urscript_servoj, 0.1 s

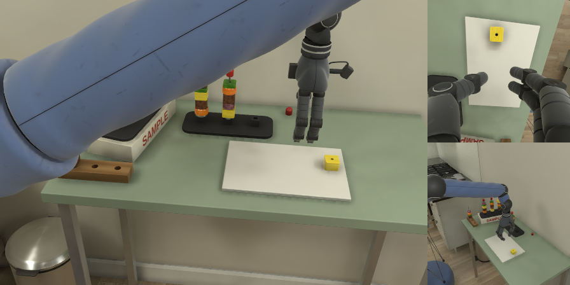R joints -9 120 -8 99 -68 27 -72, 558 -767 123, -3 2 -100, -100 6 3, 39, tips 0 -32 176, 15 30 178, -15 30 178. Torso joints 604. Base. Camera -336 -565 674, 83 0 -56, 1 -100 1
servoj([-0.1615, 2.0876, -0.1461, 1.7364, -1.1833, 0.4705, -1.2519])
rq_move(190)
set_thumb([0.000, -0.032, 0.176])
set_index([0.015, 0.030, 0.178])
set_middle([-0.015, 0.030, 0.178])
set_torso([0.604])
set_base([0.000, 0.000, 0.0000])

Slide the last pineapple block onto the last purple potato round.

servoj([-0.2068, 2.0746, -0.1791, 1.6234, -1.1526, 0.4762, -1.3477])
set_thumb([0.000, -0.031, 0.176])
set_base([0.000, 0.000, 0.0002])
